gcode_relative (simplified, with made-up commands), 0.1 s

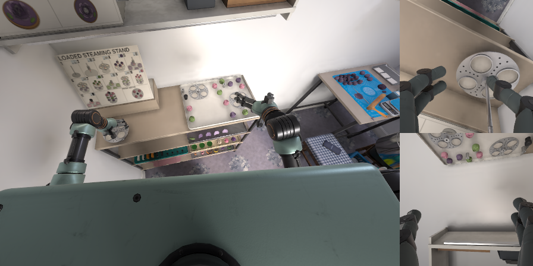R 499 -268 1199, 91 0 -42, 0 100 0, 126, tips 0 -75 146, 12 74 147, -12 74 147. L 495 434 980, 28 4 -96, -49 86 -11, 57, tips 0 38 146, 12 -37 146, -12 -37 146. Base. Camera 112 -3 1658, 44 -3 -90, -7 -100 0

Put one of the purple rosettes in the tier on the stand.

T1 G91 G1 X0.3 Y-0.3 Z-0.2
T2 G91 G1 X7.3 Y-19.8 Z-5.1 A-0.5 B2.9 C2.7 S57.3
